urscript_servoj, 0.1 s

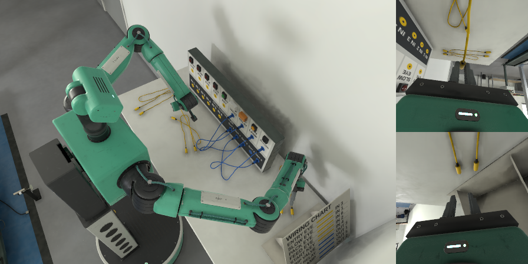R joints 77 50 -97 65 72 -107 154, 584 -554 906, -48 -43 -77, 67 -74 0, 30. L joints 106 19 -122 112 -95 99 -13, 512 171 1003, 14 63 -76, -98 22 0, 12. Torso joints 692. Base. Camera -26 -627 2127, 37 43 -82, 77 -64 0
servoj([1.3427, 0.8686, -1.6873, 1.1405, 1.2577, -1.8722, 2.6897]) # right
rq_move(186) # right
servoj([1.8449, 0.3299, -2.1225, 1.9514, -1.6604, 1.7316, -0.2339]) # left
rq_move(226) # left
set_torso([0.692])
set_base([0.000, 0.000, 0.0000])

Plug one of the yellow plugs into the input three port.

servoj([1.3432, 0.8690, -1.6871, 1.1414, 1.2577, -1.8722, 2.6900]) # right
servoj([1.9001, 0.3288, -2.0963, 1.9792, -1.6875, 1.7296, -0.3555]) # left
rq_move(255) # left
set_base([0.000, 0.000, -0.0001])
